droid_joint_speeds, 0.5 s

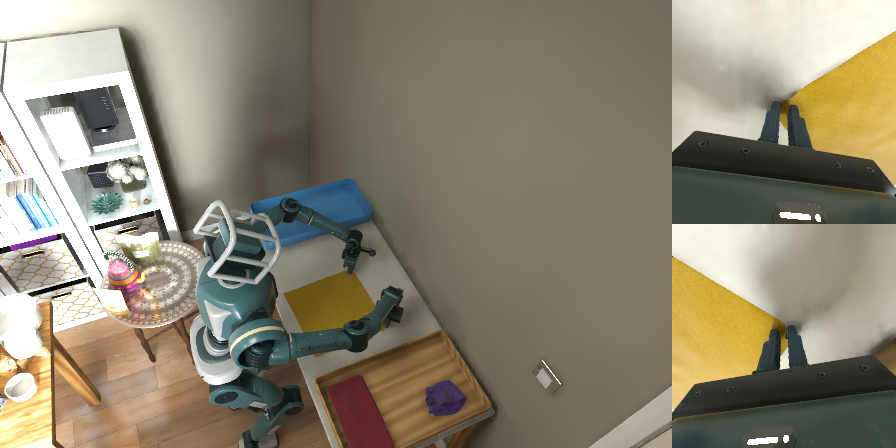R joints 83 10 -111 50 -79 69 -12, 580 -100 773, -2 2 -100, 77 -64 -3, 12. L joints 79 30 -100 68 -91 72 -2, 553 202 773, -2 -3 -100, -64 -76 3, 12. Torso joints 355. Base. Camera -37 -936 2451, 27 62 -73, 93 -36 4

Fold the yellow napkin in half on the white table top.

[-0.01, 0.01, 0.02, 0.01, 0.03, 0.01, -0.01, 0.97, -0.01, 0.00, 0.02, 0.00, 0.04, 0.01, -0.01, 0.95, 0.000, 0.000, 0.000, 0.000]
